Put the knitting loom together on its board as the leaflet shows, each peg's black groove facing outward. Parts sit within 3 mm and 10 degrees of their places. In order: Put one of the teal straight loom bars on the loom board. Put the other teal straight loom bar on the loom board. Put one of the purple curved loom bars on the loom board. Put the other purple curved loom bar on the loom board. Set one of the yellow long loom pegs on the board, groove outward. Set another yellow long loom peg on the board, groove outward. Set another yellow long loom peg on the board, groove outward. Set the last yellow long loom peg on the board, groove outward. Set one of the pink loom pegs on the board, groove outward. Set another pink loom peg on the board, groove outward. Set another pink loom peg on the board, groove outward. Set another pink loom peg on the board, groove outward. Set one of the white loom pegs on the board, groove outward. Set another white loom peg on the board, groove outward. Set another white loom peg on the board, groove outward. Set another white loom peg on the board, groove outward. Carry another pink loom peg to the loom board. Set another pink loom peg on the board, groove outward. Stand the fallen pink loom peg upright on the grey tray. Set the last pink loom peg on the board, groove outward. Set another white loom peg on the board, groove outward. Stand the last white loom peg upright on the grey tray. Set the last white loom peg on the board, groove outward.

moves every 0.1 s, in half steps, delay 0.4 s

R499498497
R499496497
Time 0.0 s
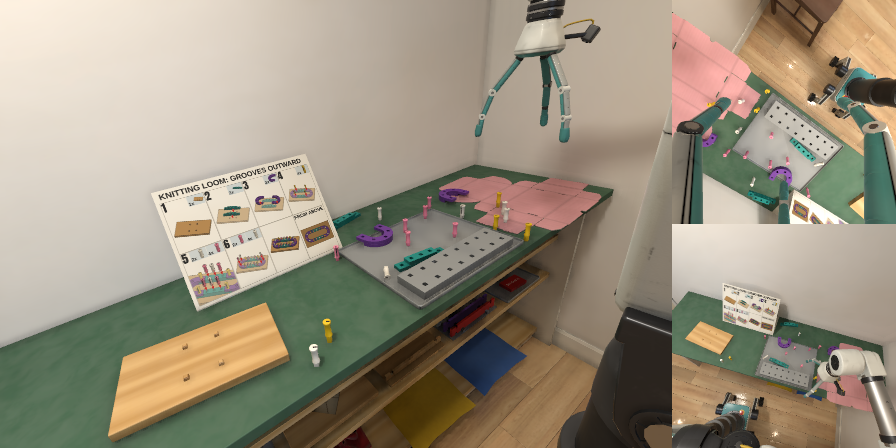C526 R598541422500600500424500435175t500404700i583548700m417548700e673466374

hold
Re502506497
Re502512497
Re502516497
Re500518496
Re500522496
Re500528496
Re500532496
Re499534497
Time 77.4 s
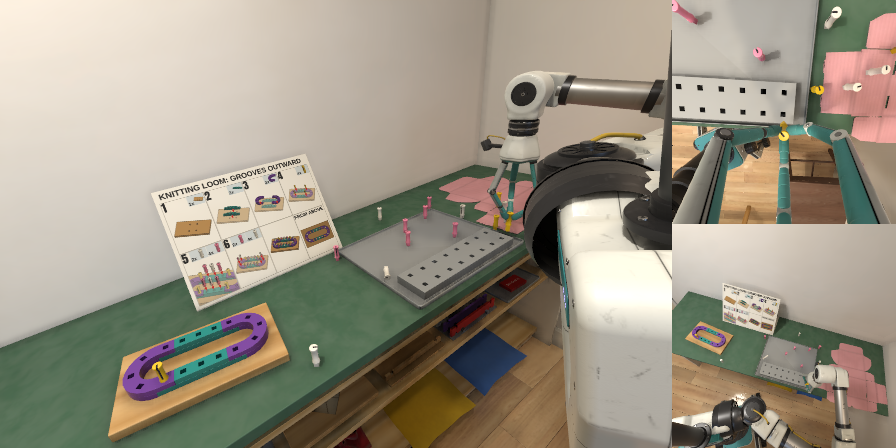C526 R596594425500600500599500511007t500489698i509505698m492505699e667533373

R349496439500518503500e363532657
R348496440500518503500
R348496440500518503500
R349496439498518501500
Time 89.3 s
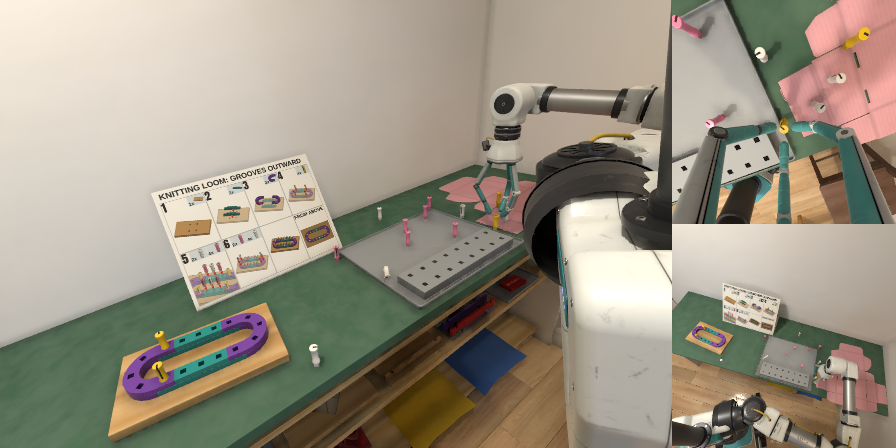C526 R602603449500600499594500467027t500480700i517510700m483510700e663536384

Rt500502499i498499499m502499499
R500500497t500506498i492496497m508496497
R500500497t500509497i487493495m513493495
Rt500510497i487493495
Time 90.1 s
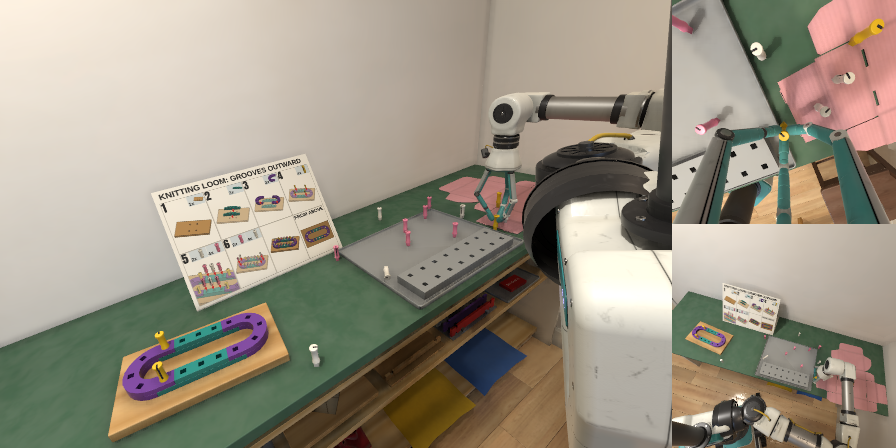C526 R602607449500600500594500467007t500490699i509505699m491505699e663536384

R500494497
R497472497e498504507
R488448492501502502500
R454432476501504502500
R418432459500508500500
R384450443499510498500e466492562
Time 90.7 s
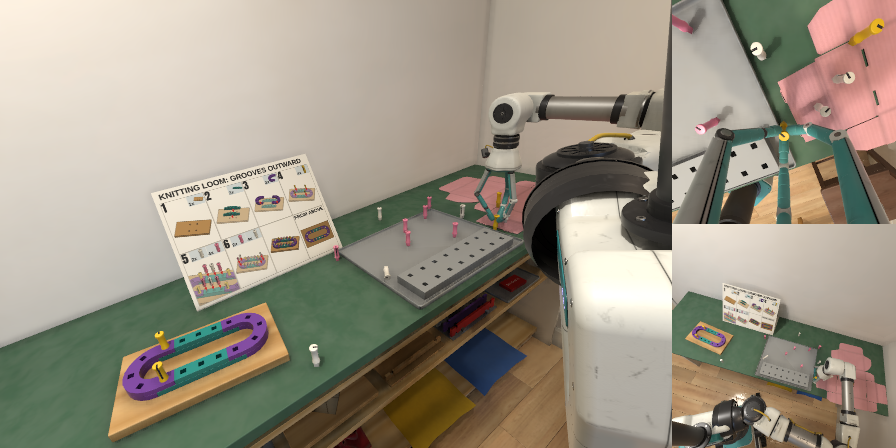C526 R602606449500600500594500467007t500490698i508505699m491505699e663536384

R369470435499512498500e456498576
R363486430500512500500e449506585
R360492430500512500500
R360496430498512501500
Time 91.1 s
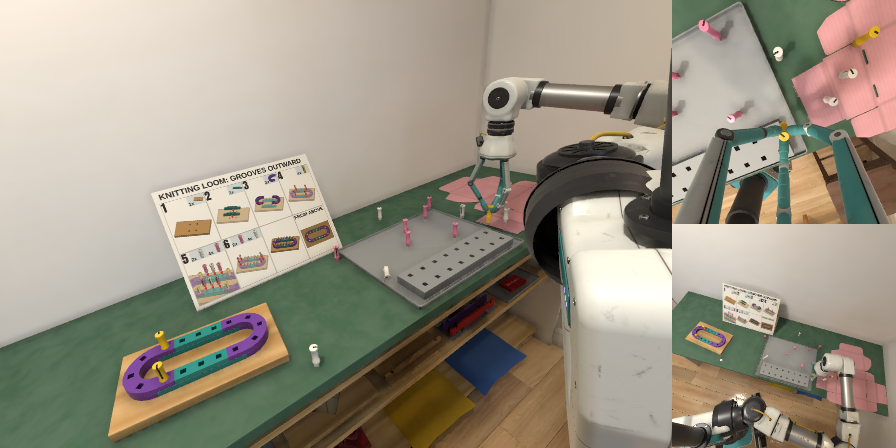C526 R590595443500600500593500463007t500490698i508505699m491505699e661534389

R360496430498512501500
R360496430498512501500
R360496430498512501500
R360496430498512501500
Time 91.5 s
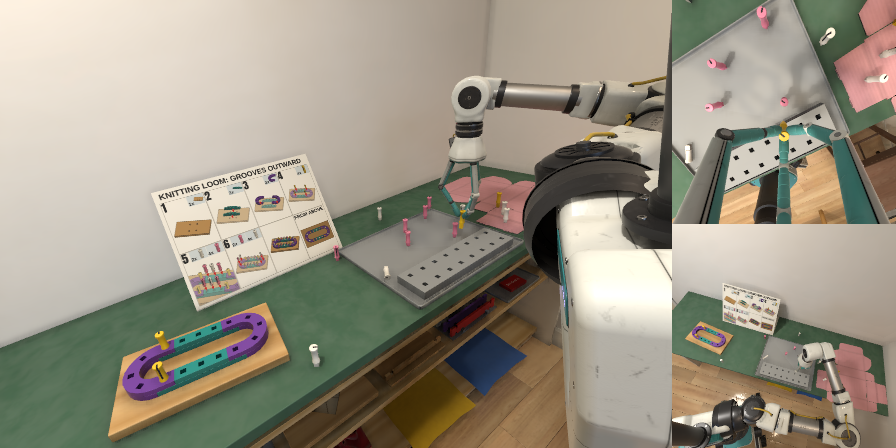C526 R569593433501600501591500458007t500490698i508505699m491505699e653535401

R360496430498512501500
R359496428498512501500
R359496428498512501500e318542564
R359496428501512502500e317534547
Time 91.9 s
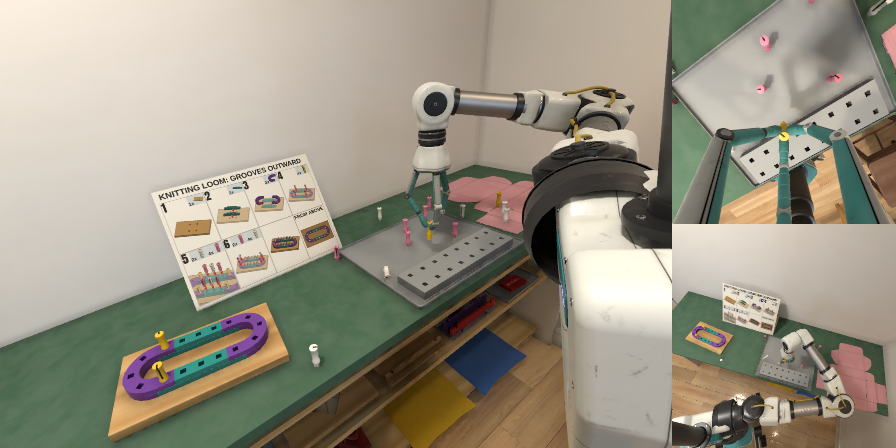C526 R541593420501600500587499451007t500490699i508505699m491505699e627540426

R360496430501512502500i489492496m512493495e323518529
R361496428501512502500e331504514
R360496430498512501500e344480501
R361496428498512501500e349468488
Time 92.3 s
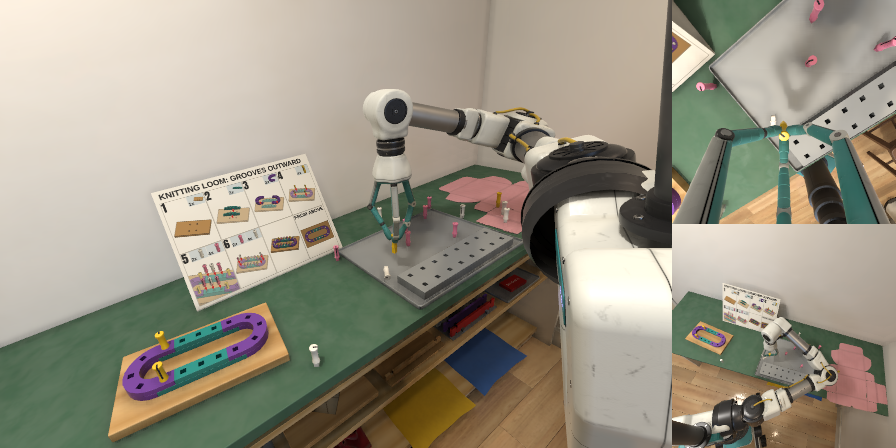C526 R517593409500600499583499444007t500490699i508505699m491505699e595548439

R360496430500512503500e356458478
R360496430501512502500e359468469
R361496431501512502500
R363496430500512503500
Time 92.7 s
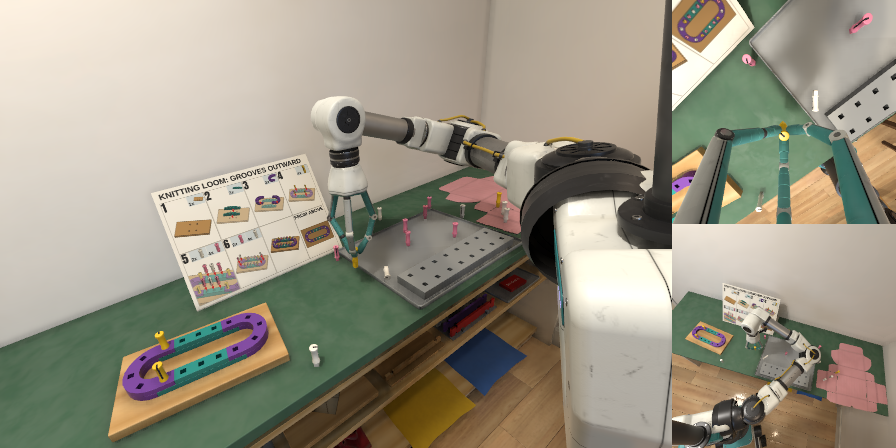C526 R492593397501600499579499439007t500490699i509505699m492505699e564546440

R363496430500512503500
R363496430500512503500
R363496430500512503500
R368498433500510503500
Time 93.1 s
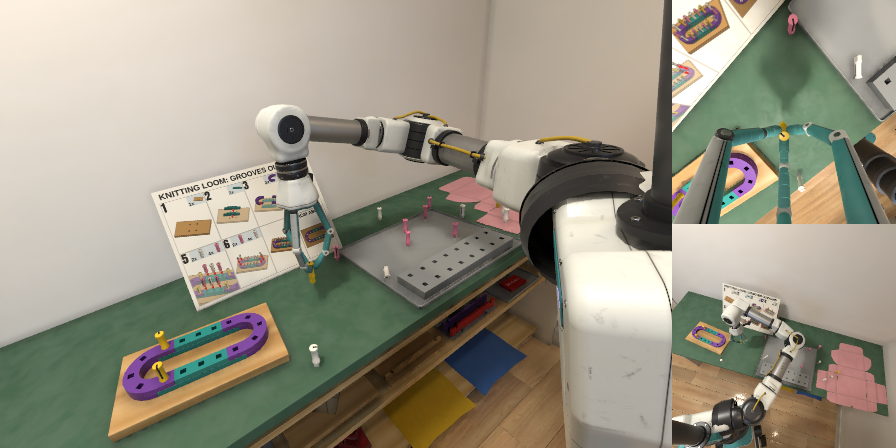C526 R467593385501600499574498433007t500490699i509505699m492505699e538541433

R379500440500510503500
R409506454501508502500
R443512470
R474512485
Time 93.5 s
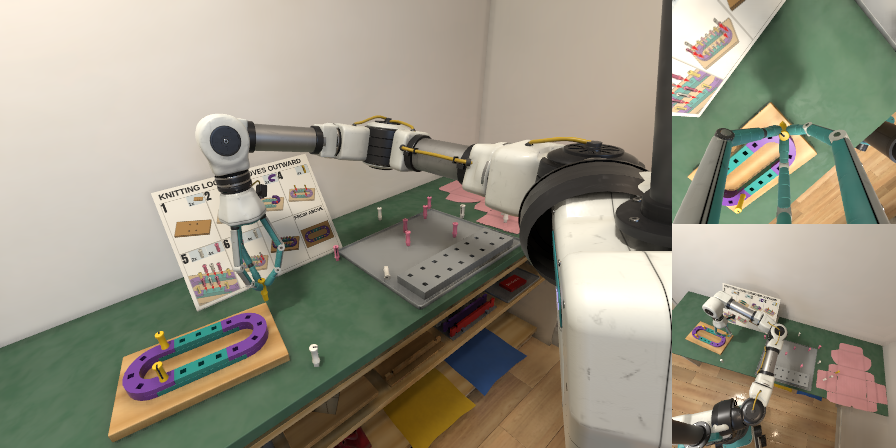C526 R443593374501600498569498428007t500490699i509505699m492505699e516540420

hold
R499500498500500503500
R502498499
hold
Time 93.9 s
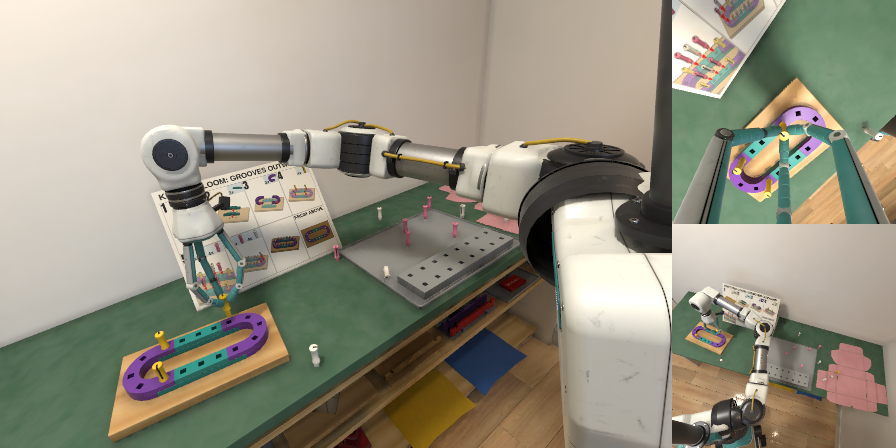C526 R430594368501600499567498425007t500490699i509505699m492505699e506539411

R502498496500502500500
R502502496502506499500
R502506496500512497500
R502510496500512497500
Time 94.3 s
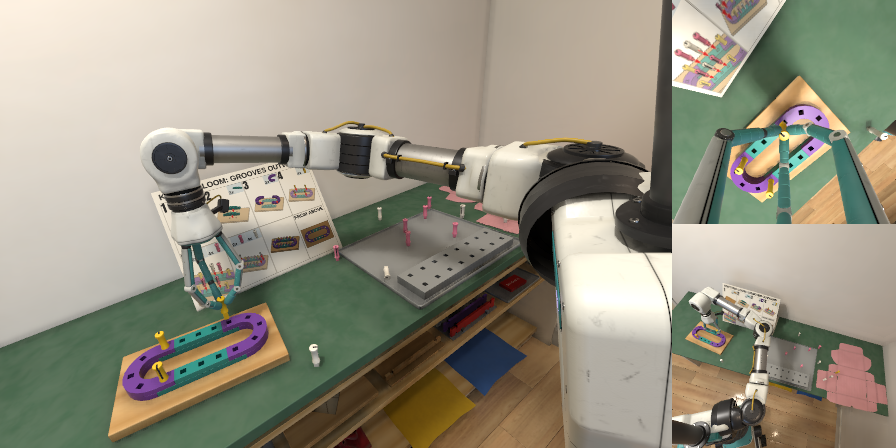C526 R430595368500600498567499425007t500490699i509505699m492505699e506539411

R500512497500508497500
R502512496t500507498m511492495
R500512497
R500514497
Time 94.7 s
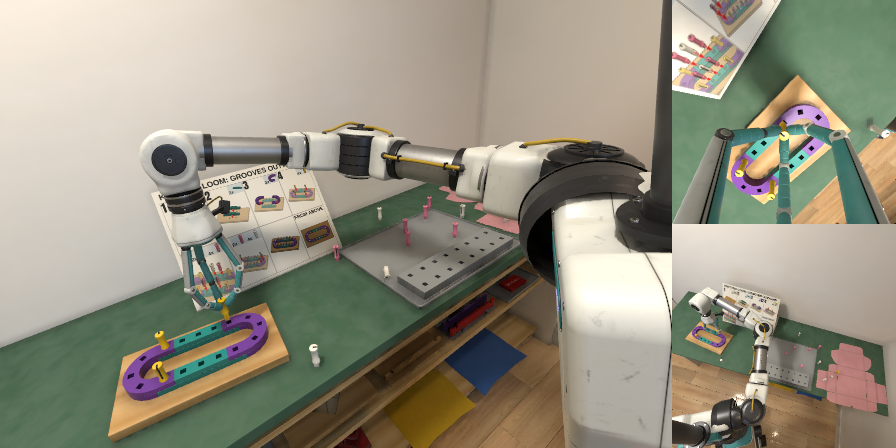C526 R430596367501600498563498422007t500490699i509505699m492505699e506540411

R500498497
hold
hold
R502498499
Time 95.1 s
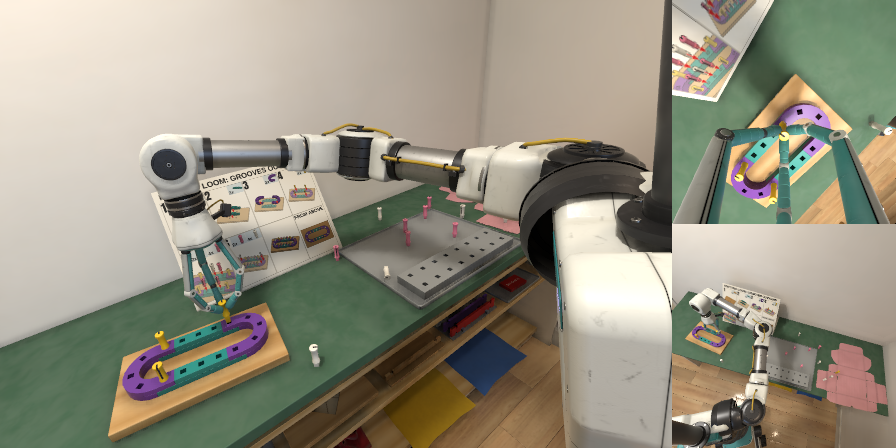C526 R430597367502600499562498421007t500490699i508505699m492505699e506541410

hold
hold
R500492497
R500488497
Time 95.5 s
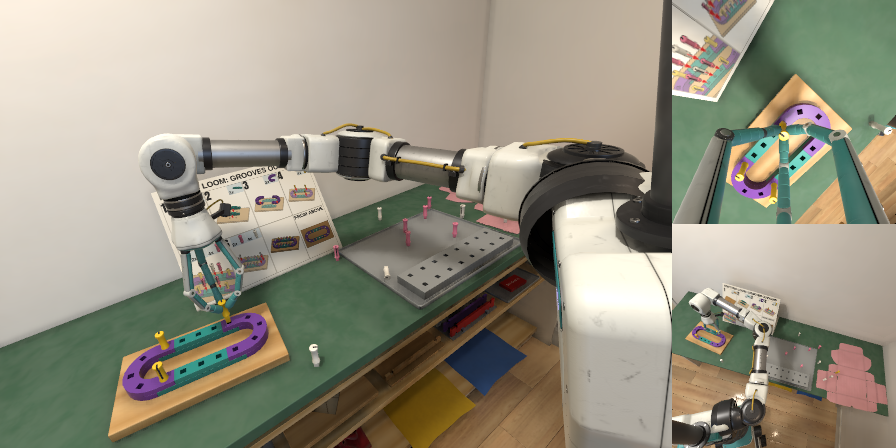C526 R430597367502600499561498421007t500489699i509505699m492504699e506540410

hold
R502492496
hold
hold
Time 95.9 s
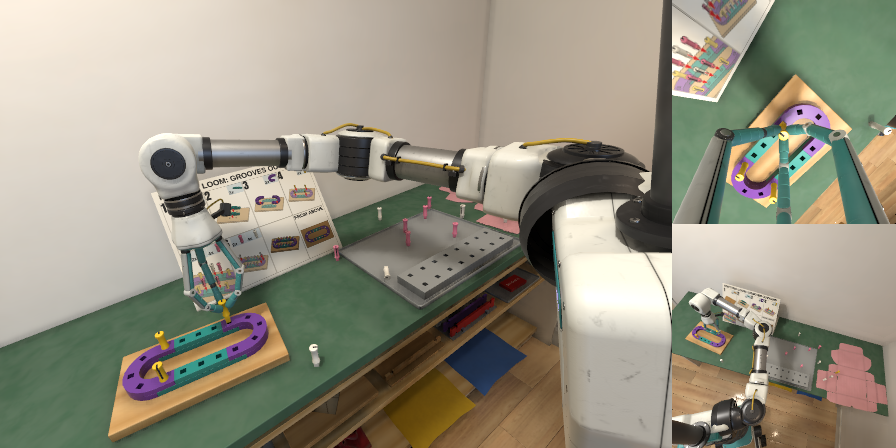C526 R430596367502600499562498421007t500489699i509505699m492504699e506540410

hold
hold
hold
R503498497
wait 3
R500498497499502498500t500509497i489492495m510492495
R500500497502504493500
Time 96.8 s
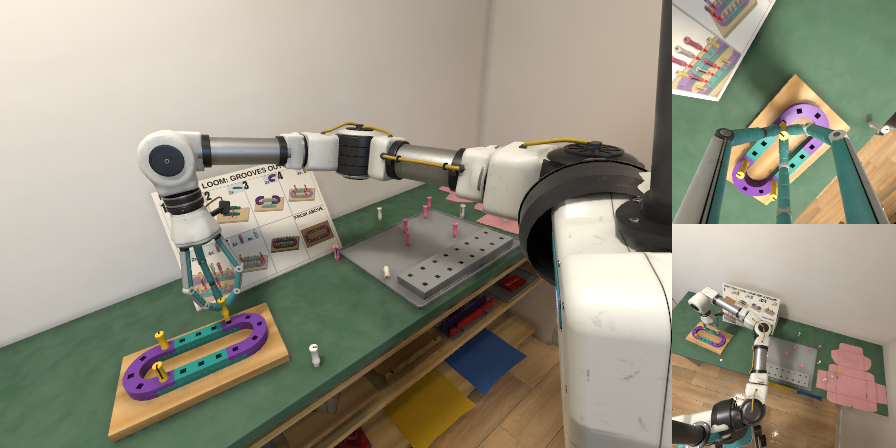C526 R430595367502600499562498421007t500489699i509505699m492504699e506540410

R499502496504504489500e482488479
R499504496504504489500
R499506496e491484489
R502510499
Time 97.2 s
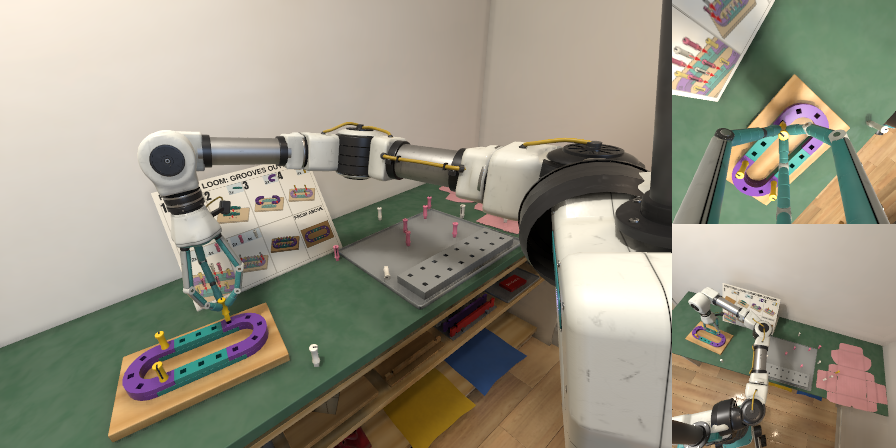C526 R431596367503600498561497421007t500489699i509504699m492504699e505540410

R502512499
R502512499
R500498497
hold
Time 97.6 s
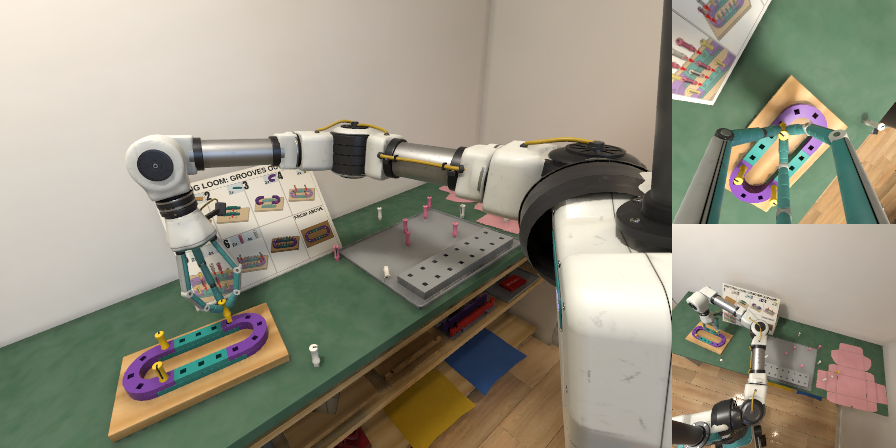C526 R431597367508600500559495420007t500489699i509504699m492504698e503537408

hold
hold
R503498497
hold
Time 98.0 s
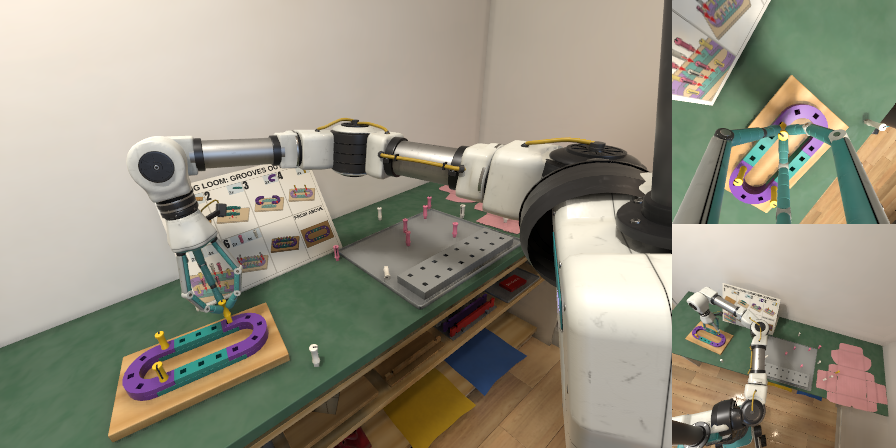C526 R430597367508600500559495420007t500489699i508504699m492504698e503537408

R502496499
R502490499
R500484497
hold
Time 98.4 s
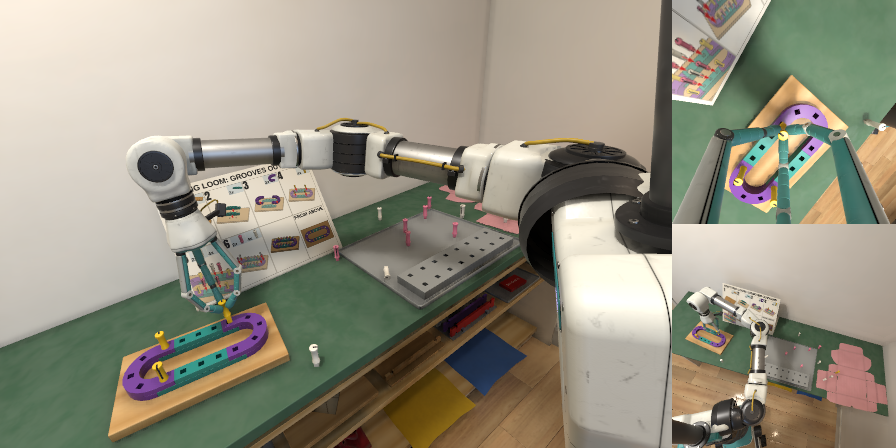C526 R431597367508600500559495420007t500489699i508504699m492504698e504537408

Rm509492496
hold
hold
R503498497500498500500
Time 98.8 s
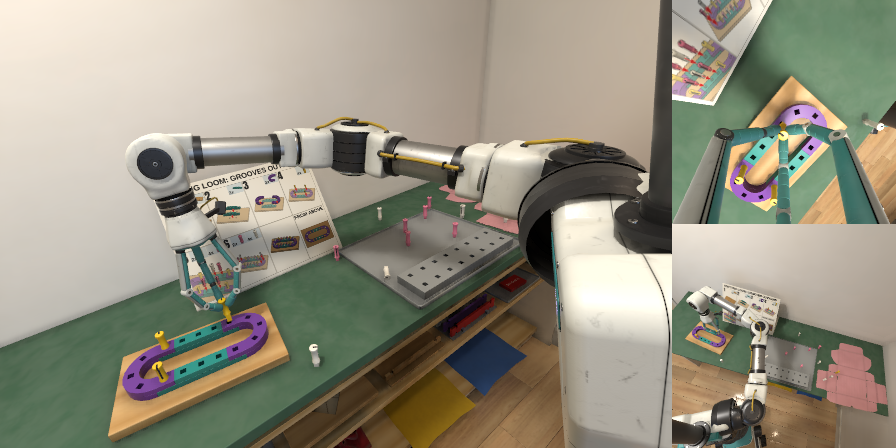C526 R431595367508600500559495420007t500489699i508504699m492504698e504536408

R504500499494494502500
R503502500490492506500
R503506500490492506500
R503508500
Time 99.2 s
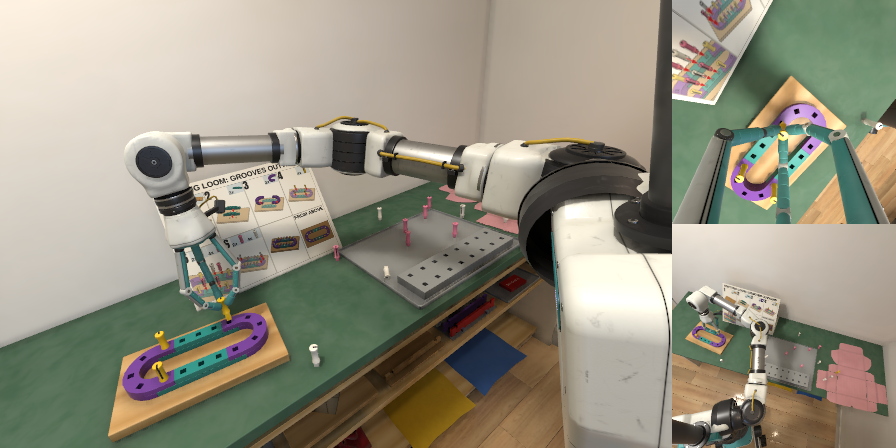C526 R431595367508600500559495420007t500489699i508504699m491503698e503536407

R500510497
R500512497
R500512497
R500498497
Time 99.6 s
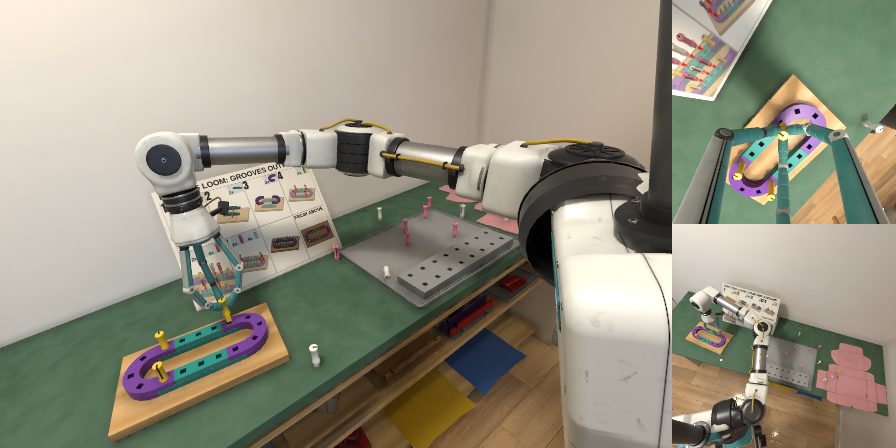C526 R431596367505600495563493423007t500489699i508504699m491503698e506538410

hold
Ri491492496m510494497
hold
R503498497
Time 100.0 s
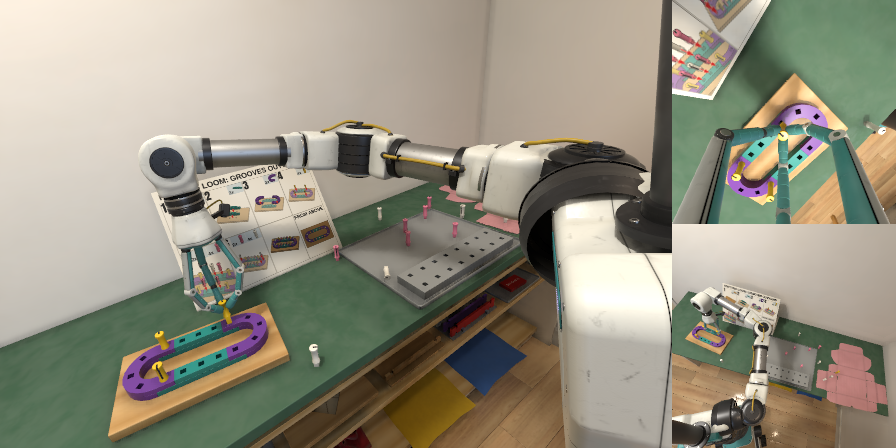C526 R431597367505600495563493423007t500489699i508504699m491503698e506539410

hold
hold
R502500499
R502502499
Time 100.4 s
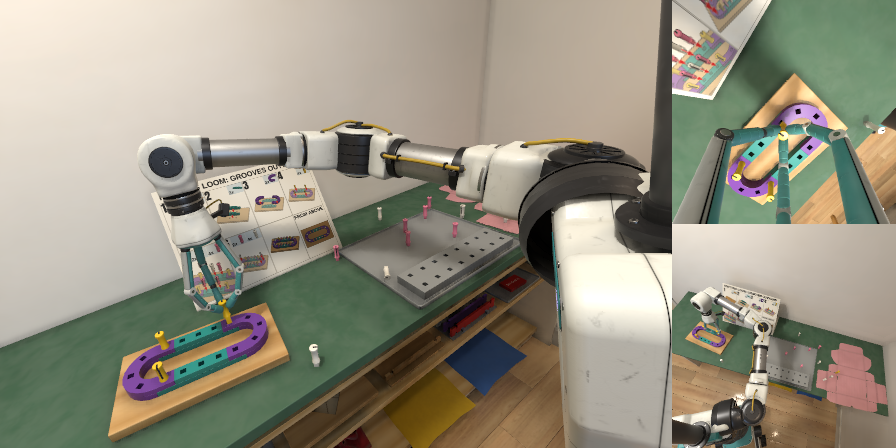C526 R431597367505600495563493423007t500489699i509504699m492504699e506538410

hold
hold
R500502497
Ri490493496m509492496
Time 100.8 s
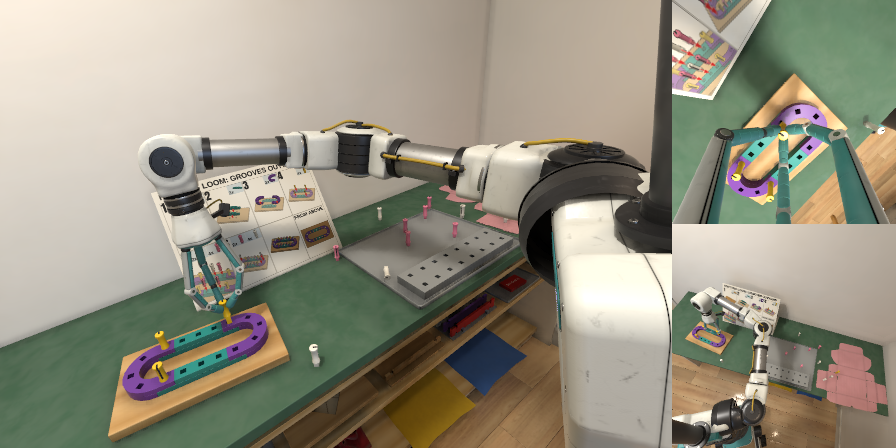C526 R431597367505600495563493423007t500489699i509504699m492504699e506538410

R502500499
R503498497
hold
R502496496
R499496496
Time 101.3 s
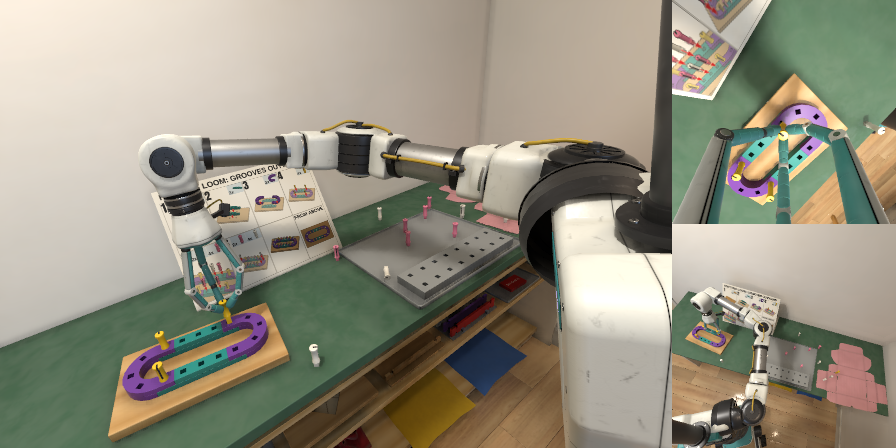C526 R431597367505600495563493423007t500489699i509504699m492504699e506538410

R497500497
hold
R500502497
R502504496
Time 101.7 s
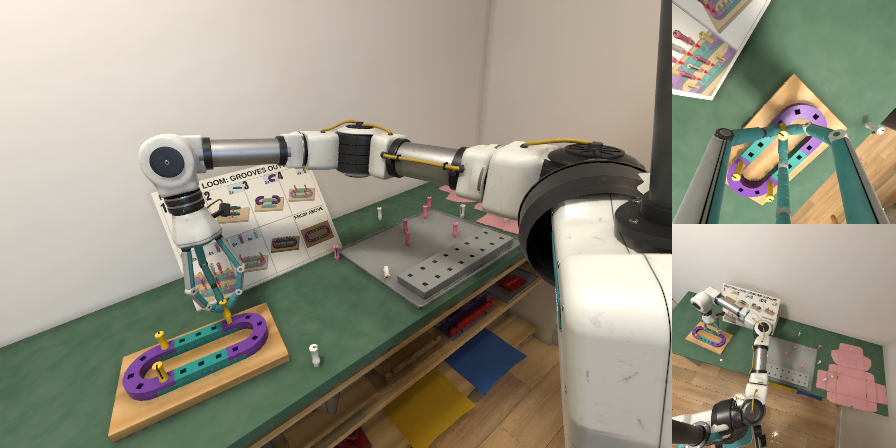C526 R431597367505600495563493423007t500489699i509504699m491503699e506538410

hold
R502502499
hold
R500498500
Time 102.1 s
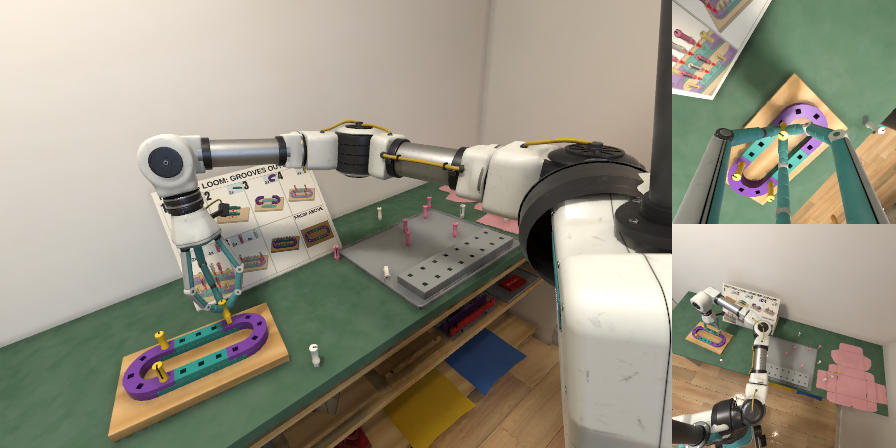C526 R431597367505600495563493423007t500489699i509504699m491503699e506538410

R500500500
R500498500
R503496500
R504496499
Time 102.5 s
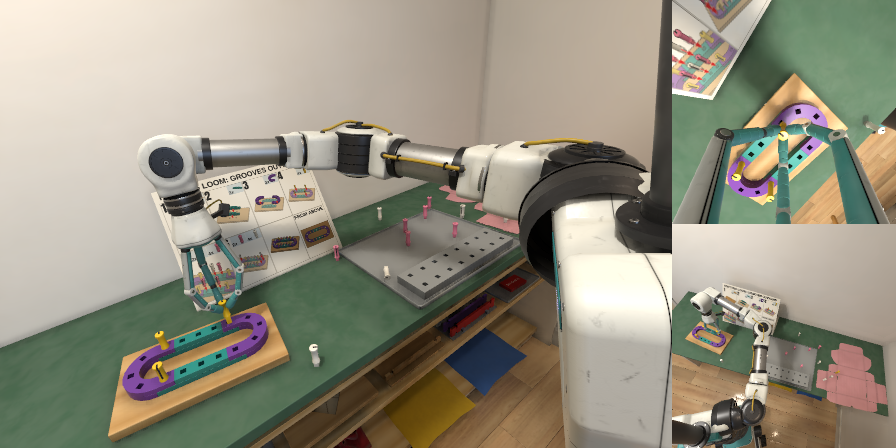C526 R431597367505600495563493423007t500489699i509504699m491503699e506538410

R506496498
R505494496
R505496496
R502500496
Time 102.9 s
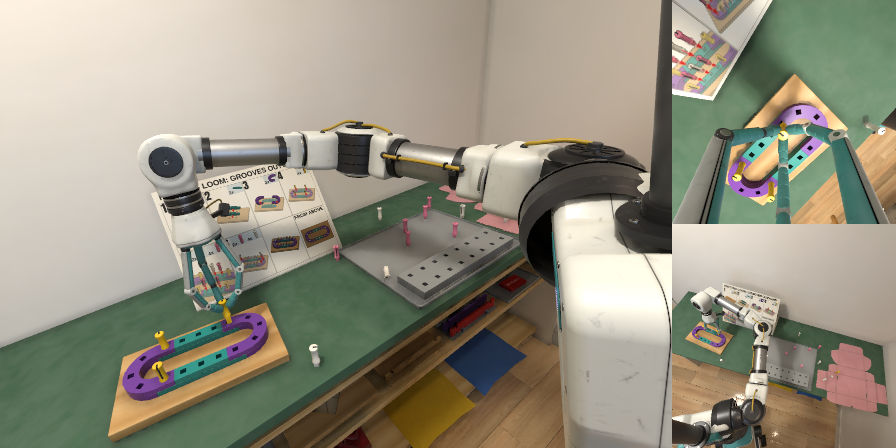C526 R431597368505600495563493423007t500489699i509504699m491503699e506538411

hold
R500504497
R500504497
R503506497
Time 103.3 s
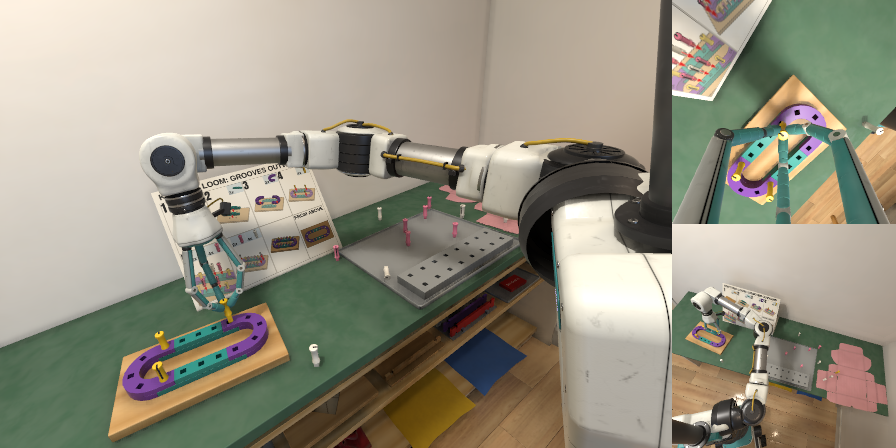C526 R431596367505600495563493423007t500489699i509504699m491503699e506538411

R500504497m510494496
hold
R499500496
hold
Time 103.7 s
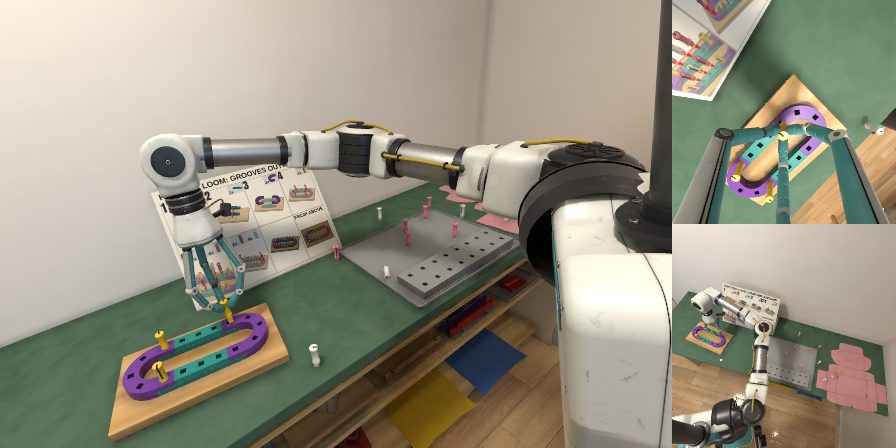C526 R431597367505600495563493423007t500489699i509504699m491503699e506539411

R502498496
R500496494
hold
R498496494
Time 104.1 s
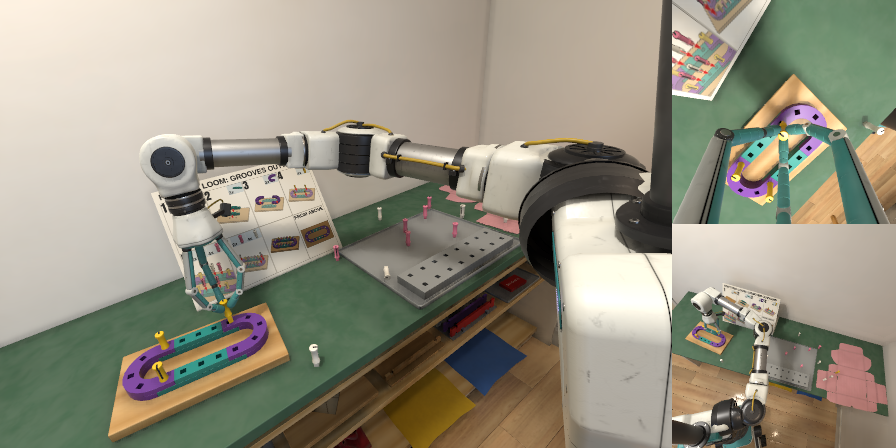C526 R431597367505600495563493423007t500489699i509504699m492504699e506539411

R496496495
hold
R499500498
R500502497
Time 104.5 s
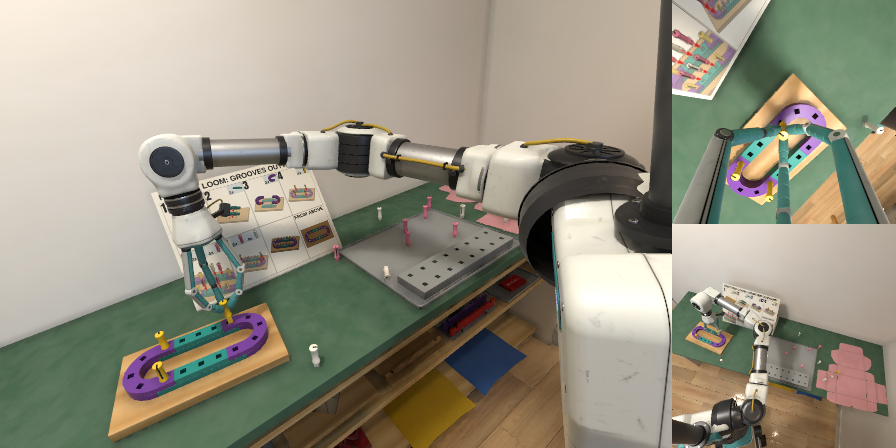C526 R431597367505600495563493423007t500489699i509504699m492504699e506538410

R502504499
R502504496m509493496
hold
R502504499
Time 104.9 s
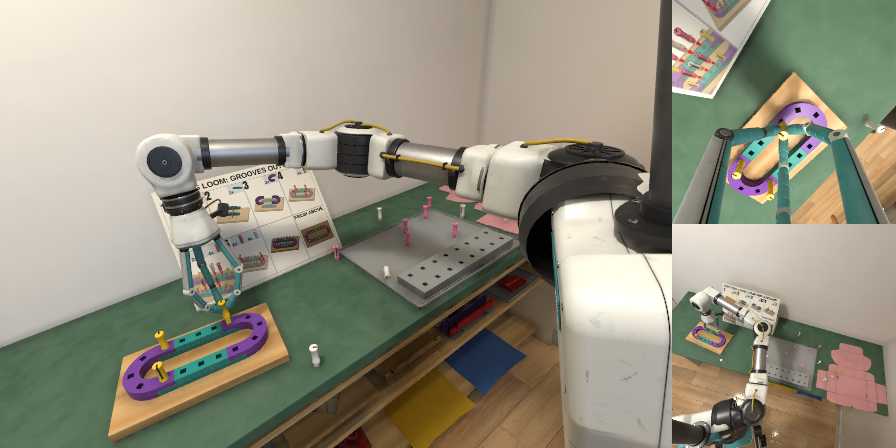C526 R430597367505600495563493423007t500489699i509504699m492504699e506538410

R502502499
R500500500
hold
R497500500
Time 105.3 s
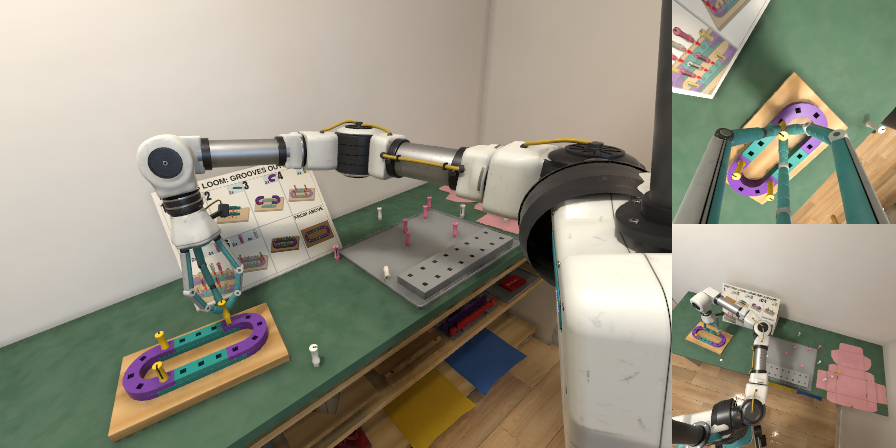C526 R431597367505600495563493423007t500489699i509504699m492504699e506538410

R498498501
hold
R503496500
R503494500
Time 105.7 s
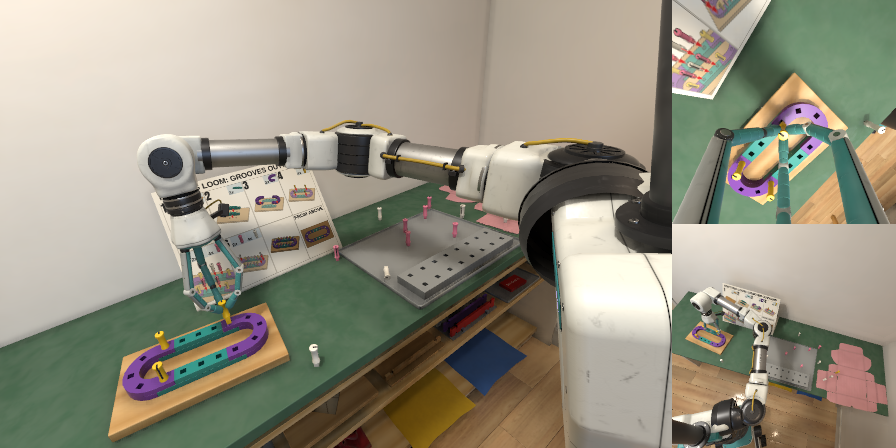C526 R430597367505600495563493423007t500489699i509504699m492504699e506538410

R503498500
R502500499
R502504499
R502504499
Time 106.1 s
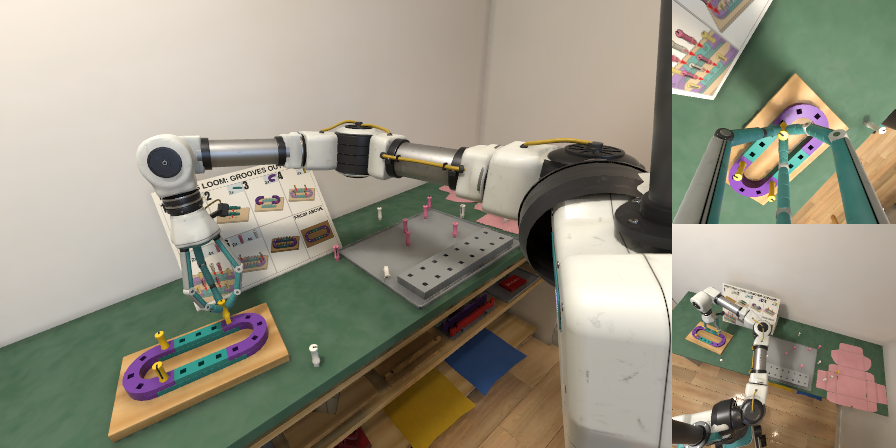C526 R430597367505600495563493423007t500489699i509504699m492504699e506538410

R503504497
R502504496
R502504496
R500504497
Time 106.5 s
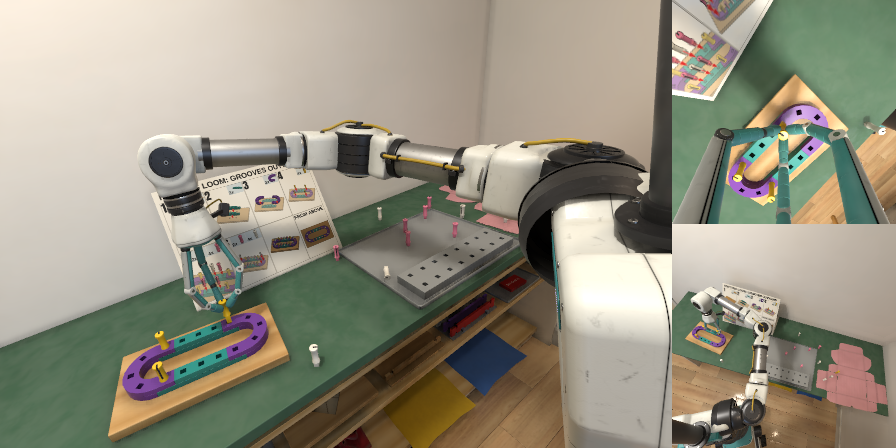C526 R430597368505600495563493423007t500489699i509504699m492504699e506539410

R500504497
R500504497
R502504496
R502504496
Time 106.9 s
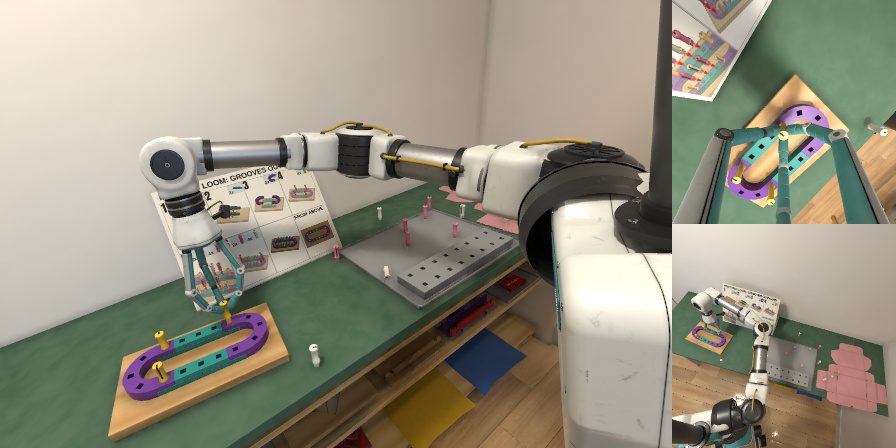C526 R430598368505600495563493423007t500489699i509504699m492504699e506539411

hold
R500502497m508492497
R502504496
hold
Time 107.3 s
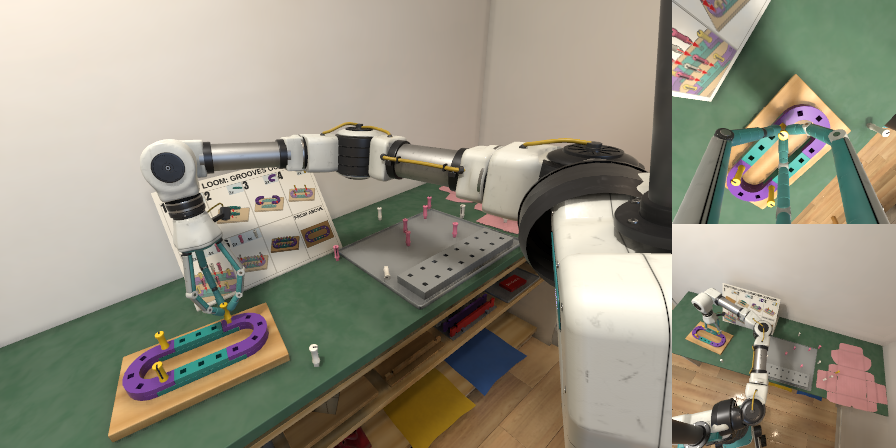C526 R430599368505600495563493423007t500489699i509504699m492504699e506540411

R502504496
R502502499
R502504499m509493496
R502504499
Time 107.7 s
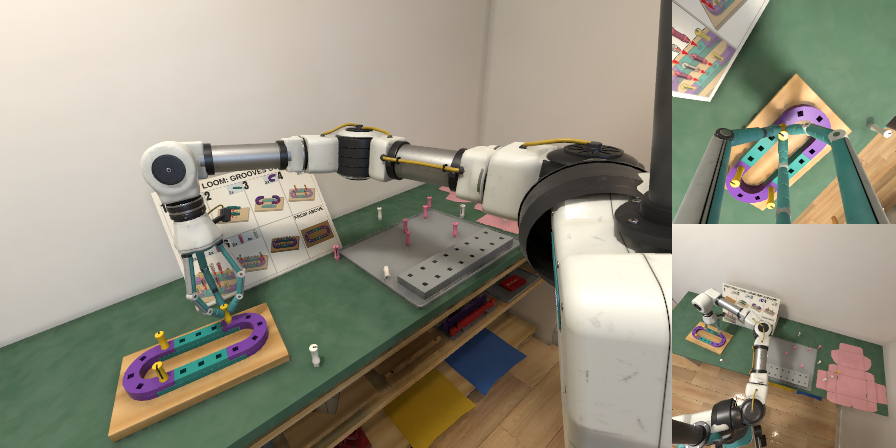C526 R430600367505600495563493423007t500489699i508504699m491503699e506540411

R502504496
R502504496
hold
R502504499
